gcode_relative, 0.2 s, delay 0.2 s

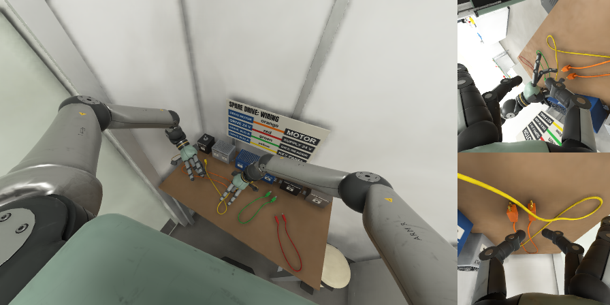R 512 155 70, 2 47 -88, -100 4 0, 27, tips 0 -23 145, 23 103 129, 0 21 147, -23 103 129. L 459 285 199, -35 -73 -58, 67 24 -71, 38, tips 0 29 145, 23 -103 129, 0 -27 147, -23 -103 129. Base. Camera 129 29 814, 61 23 -76, 35 -94 0

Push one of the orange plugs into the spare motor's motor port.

T1 G91 G1 X-0.3 Y0.7 Z-21.4 A0.0 B0.0 C0.0 S27.4
T2 G91 G1 X0.0 Y0.3 Z-0.1 A0.0 B0.0 C0.0 S38.4
